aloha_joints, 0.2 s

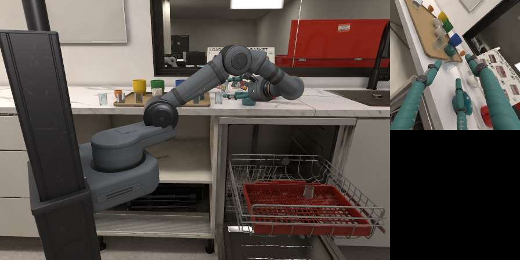R joints -10 34 49 73 19 134 -89, 626 135 784, -1 99 -15, -4 15 99, 71. Torso joints 591. Base. Camera -113 -624 958, 55 77 -33, 81 -58 0
[-0.181, 0.601, 0.850, 1.281, 0.333, 2.336, -1.546, 0.55, 0.591, 0.000, 0.000, 0.000]

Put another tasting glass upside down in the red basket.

[-0.218, 0.584, 0.905, 1.231, 0.327, 2.428, -1.572, 0.55, 0.590, 0.000, 0.000, 0.000]
